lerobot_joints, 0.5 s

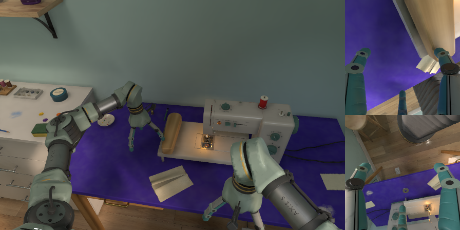R joints 106 10 -85 92 -114 119 134, 452 23 1035, 0 0 -100, 0 100 0, 142, tips 0 -82 147, 71 41 147, -71 41 147. L joints 62 74 -56 77 -127 113 -81, 447 554 866, 3 -16 -99, 71 -70 13, 142, tips 0 82 147, 71 -41 147, -71 -41 147. Torso joints 307. Camera 172 -145 1675, 38 63 -68, 83 -56 -5
{"right_j1.pos": 106.0, "right_j2.pos": 9.9, "right_j3.pos": -85.3, "right_j4.pos": 92.4, "right_j5.pos": -114.3, "right_j6.pos": 119.0, "right_j7.pos": 133.7, "right_grip.pos": 100, "right_thumb_x.pos": 0.0, "right_thumb_y.pos": -81.8, "right_thumb_z.pos": 146.7, "right_index_x.pos": 70.7, "right_index_y.pos": 40.7, "right_index_z.pos": 146.7, "right_middle_x.pos": -70.7, "right_middle_y.pos": 40.7, "right_middle_z.pos": 146.7, "left_j1.pos": 61.7, "left_j2.pos": 74.0, "left_j3.pos": -56.4, "left_j4.pos": 76.9, "left_j5.pos": -126.8, "left_j6.pos": 112.9, "left_j7.pos": -81.1, "left_grip.pos": 100, "left_thumb_x.pos": 0.0, "left_thumb_y.pos": 82.0, "left_thumb_z.pos": 146.6, "left_index_x.pos": 71.1, "left_index_y.pos": -41.0, "left_index_z.pos": 146.5, "left_middle_x.pos": -71.1, "left_middle_y.pos": -41.0, "left_middle_z.pos": 146.5, "t1.pos": 306.6}

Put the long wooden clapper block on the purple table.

{"right_j1.pos": 106.2, "right_j2.pos": 9.9, "right_j3.pos": -85.2, "right_j4.pos": 92.3, "right_j5.pos": -114.2, "right_j6.pos": 119.1, "right_j7.pos": 133.7, "right_grip.pos": 100, "right_thumb_x.pos": 0.0, "right_thumb_y.pos": -81.8, "right_thumb_z.pos": 146.7, "right_index_x.pos": 70.7, "right_index_y.pos": 40.7, "right_index_z.pos": 146.8, "right_middle_x.pos": -70.7, "right_middle_y.pos": 40.7, "right_middle_z.pos": 146.8, "left_j1.pos": 77.2, "left_j2.pos": 62.2, "left_j3.pos": -67.9, "left_j4.pos": 71.5, "left_j5.pos": -138.8, "left_j6.pos": 121.1, "left_j7.pos": -79.2, "left_grip.pos": 100, "left_thumb_x.pos": 0.0, "left_thumb_y.pos": 82.0, "left_thumb_z.pos": 146.6, "left_index_x.pos": 71.1, "left_index_y.pos": -41.0, "left_index_z.pos": 146.5, "left_middle_x.pos": -71.1, "left_middle_y.pos": -41.0, "left_middle_z.pos": 146.5, "t1.pos": 304.5}
